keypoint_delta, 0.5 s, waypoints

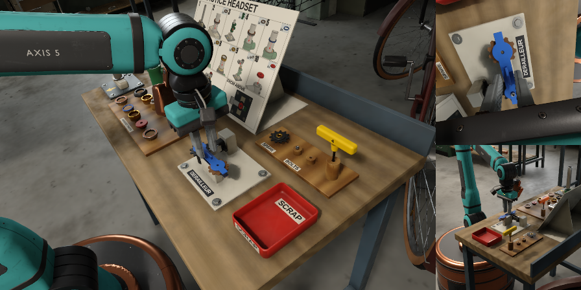R -87 401 475, 0 100 0, -84 0 -54, 20. Camera 1291, -10 64 76, 99 15 0

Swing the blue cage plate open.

R499507500502500500502500499
